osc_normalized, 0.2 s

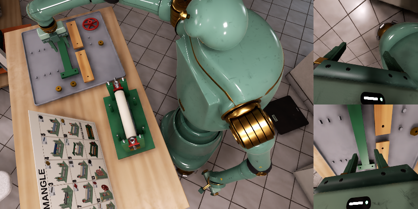R 585 -457 952, -1 1 -100, -99 -11 1, 48. L 75 343 424, 1 1 -100, 0 -100 -1, 110. Base. Camera 402 331 1765, -15 -39 -91, -94 35 1

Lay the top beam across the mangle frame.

[0.051, -0.091, -0.047, -0.007, -0.006, -0.081, 0.12, 0.000, 0.000, 0.000, 0.000, 0.000, 0.000, -1.00, 0.000, 0.000, 0.000]
